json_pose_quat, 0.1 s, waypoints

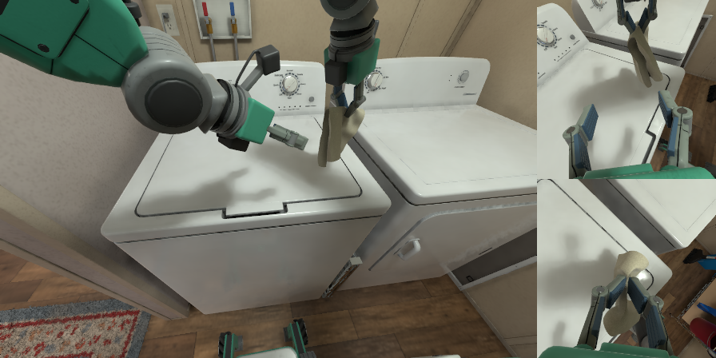R 495 -242 1129, 19 -33 -92, -87 -50 0, 4. L 431 -81 1118, 47 -66 -58, -80 -60 3, 84. Base. Head -8 44. Camera 124 -12 1300, 71 -10 -70, -14 -99 0
{"right": {"position": [0.495, -0.242, 1.129], "rotation": [0.098, 0.849, -0.491, 0.168], "gripper": 0.004}, "left": {"position": [0.431, -0.081, 1.118], "rotation": [0.218, 0.799, -0.390, 0.403], "gripper": 0.084}, "base": [0.000, 0.000, 0.000], "head": [-0.140, 0.767]}

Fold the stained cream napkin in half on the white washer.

{"right": {"position": [0.496, -0.240, 1.130], "rotation": [0.093, 0.850, -0.493, 0.162], "gripper": 0.001}, "left": {"position": [0.432, -0.102, 1.125], "rotation": [0.237, 0.773, -0.408, 0.424]}, "head": [-0.143, 0.767]}
